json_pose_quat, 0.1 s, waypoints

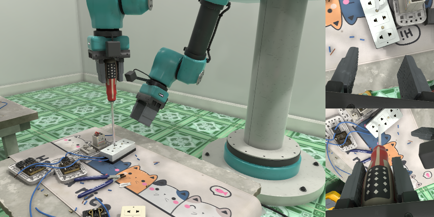R 719 -104 520, -1 0 -100, -96 27 1, 34. L 623 -101 380, 55 -4 -83, -23 -97 -10, 56. Camera 1073 484 660, -64 -70 -32, -74 67 1
{"right": {"position": [0.719, -0.104, 0.520], "rotation": [0.001, 0.606, -0.796, -0.003], "gripper": 0.034}, "left": {"position": [0.623, -0.101, 0.380], "rotation": [0.016, -0.949, 0.127, -0.289], "gripper": 0.056}}

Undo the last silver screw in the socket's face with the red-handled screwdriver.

{"right": {"position": [0.719, -0.103, 0.516], "gripper": 0.000}, "left": {"rotation": [0.017, -0.948, 0.127, -0.290]}}
